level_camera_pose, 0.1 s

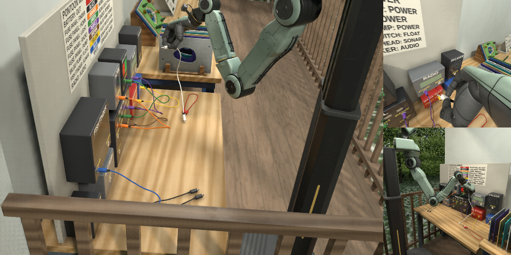R -70 618 1574, -37 87 -33, -53 9 84, 0, tips 22 41 129, 24 67 132, 8 54 76, -14 52 67. Base. Camera 964, 3 54 84, 100 -6 0
R483655643463587467447509584000t500500500i500500500m500500500r500500500 B500500500

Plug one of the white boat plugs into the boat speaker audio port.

R479663656458587473461510591000t501509495i502490494m500499501
